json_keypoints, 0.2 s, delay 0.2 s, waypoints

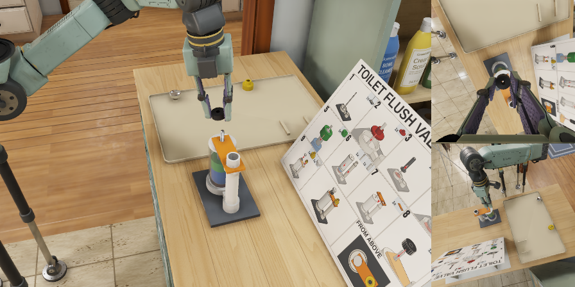R 689 -291 1070, 13 -4 -99, 94 -31 14, 27. Base. Camera 513 -931 1565, 19 72 -66, 97 -25 1
{"arm": {"points": [673.1, -286.1, 1188.5, 666.7, -283.7, 1066.3, 711.2, -298.2, 1072.9]}, "base": [0.0, 0.0, 0.000]}

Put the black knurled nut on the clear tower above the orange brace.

{"arm": {"points": [670.9, -312.1, 1176.2, 669.0, -311.0, 1054.5, 709.3, -316.5, 1060.8]}, "base": [-0.2, 0.2, 0.000]}
